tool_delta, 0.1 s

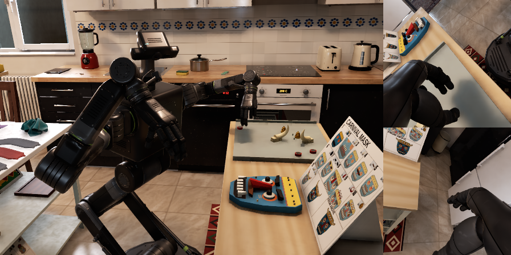R -79 360 827, 0 100 0, 82 0 -57, 96, tips 15 -12 123, 21 106 124, 4 106 125, -13 107 122, -28 104 102. L 249 557 1589, 0 100 -1, 27 1 96, 32, tips 15 -23 125, 24 -71 126, 7 -70 126, -10 -40 66, -21 -40 59. Base. Camera 651, -1 34 94, 100 3 0

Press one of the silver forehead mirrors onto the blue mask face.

R500500500500500500500 L514561509498500503500t500500500i500500500l500500500 B500500500
